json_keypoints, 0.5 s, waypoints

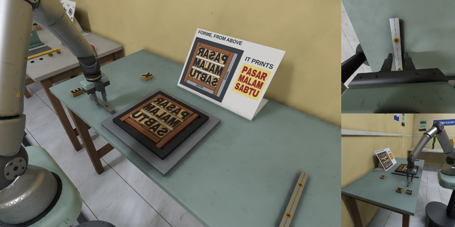R 436 274 28, 0 0 -100, 100 -1 0, 32. Base. Camera 112 -468 587, 56 51 -66, 67 -74 -1
{"arm": {"points": [435.9, 273.9, 147.7, 409.9, 274.2, 27.7, 461.6, 273.7, 27.6]}, "base": [0.0, 0.0, 0.000]}

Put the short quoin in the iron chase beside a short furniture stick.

{"arm": {"points": [435.8, 273.8, 152.8, 421.3, 274.1, 32.8, 450.1, 273.8, 32.8]}}
